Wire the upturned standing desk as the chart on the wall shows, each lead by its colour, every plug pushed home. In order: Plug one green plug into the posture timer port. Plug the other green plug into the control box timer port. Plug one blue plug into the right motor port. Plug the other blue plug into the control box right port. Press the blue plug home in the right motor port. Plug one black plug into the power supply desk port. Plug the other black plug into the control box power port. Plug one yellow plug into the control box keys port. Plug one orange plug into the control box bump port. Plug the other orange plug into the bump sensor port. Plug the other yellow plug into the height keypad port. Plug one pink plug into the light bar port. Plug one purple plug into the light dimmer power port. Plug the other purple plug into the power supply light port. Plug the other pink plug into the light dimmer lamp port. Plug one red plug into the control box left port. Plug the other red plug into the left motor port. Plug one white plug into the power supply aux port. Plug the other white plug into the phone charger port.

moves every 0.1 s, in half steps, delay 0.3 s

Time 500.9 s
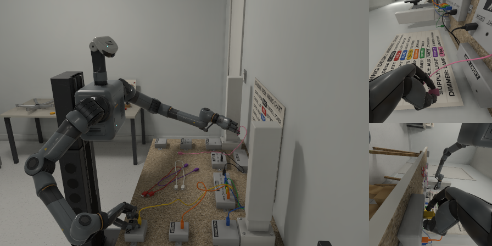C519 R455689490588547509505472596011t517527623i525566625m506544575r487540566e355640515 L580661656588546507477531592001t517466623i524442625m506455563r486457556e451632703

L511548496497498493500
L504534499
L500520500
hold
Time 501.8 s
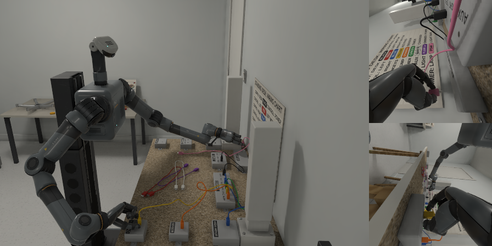C519 R455689490588547509505472596011t517527623i525566625m506544575r487540566e355640515 L586679655592539507478537590001t517466623i524442625m506455563r486457556e455645680

L501514502498500507500
L501516502498500507500
L501516504498500507500
L501516502500500506500
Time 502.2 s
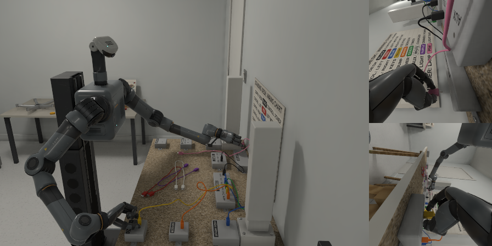C519 R455689490588547509505472596011t517527623i525566625m506544575r487540566e355640515 L586681656591541507477536590001t517466623i524442625m506455563r486457556e455645680

L503512501500500504500
hold
L500502500
hold
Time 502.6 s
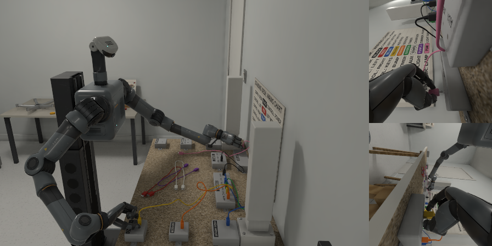C519 R455689490588547509505472596011t517527623i525566625m506544575r487540566e355640515 L587685656589546506475535590002t517466623i524442625m506455563r486457556e457644679

hold
L499500498500500496500
L499502496500498494500
L499504496500498494500
L499504498
L500506500
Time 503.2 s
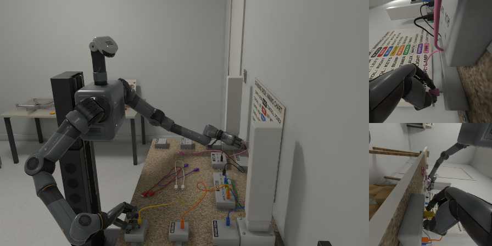C519 R455689490588547509505472596011t517527623i525566625m506544575r487540566e355640515 L587685656589546506475536590002t517466623i524442625m506455563r486457556e458644678

L500506500
L500504500
hold
hold
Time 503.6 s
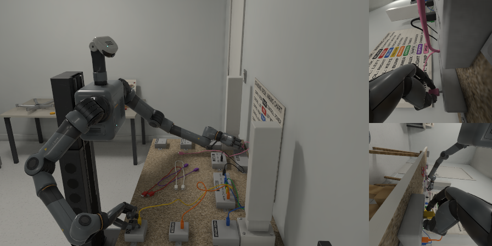C519 R455689490588547509505472596011t517527623i525566625m506544575r487540566e355640515 L587686656590543507476537590002t517466623i524442625m506455563r486457556e457645676

L500502500499500503500t506482494i499518493
L498502501498502505500t506485495i499515494
L498502501498502507500t506487496i499514495
L500502500497502508500t506488497i499513495
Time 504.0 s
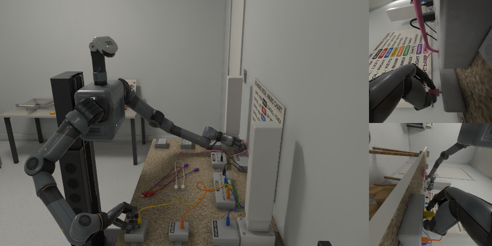C519 R455689490588547509505472596011t517527623i525566625m506544575r487540566e355640515 L587686656590542507476537590001t516466623i524442625m506455563r486457556e457645676

L500502500497500508500t505489497i499512496
L498502501497500508500t505489497
L498504501498502507500t505489497i499511496
L498504501498502507500t505490497
